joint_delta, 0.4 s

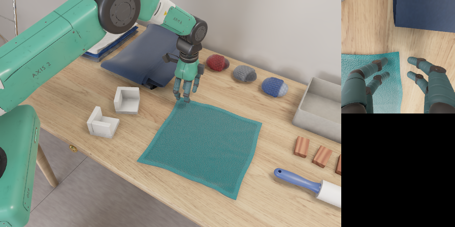R joints -32 68 62 0 51 -22, 594 333 39, 0 0 -100, 59 80 0, 41, tips 18 -29 146, 18 28 146, -18 28 146, -18 -28 146. Torso joints 830. Camera 381 -385 736, 15 67 -73, 98 -21 1

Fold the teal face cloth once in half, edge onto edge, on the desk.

R501508505500487489475t500513498i500481495m500481496r500519495
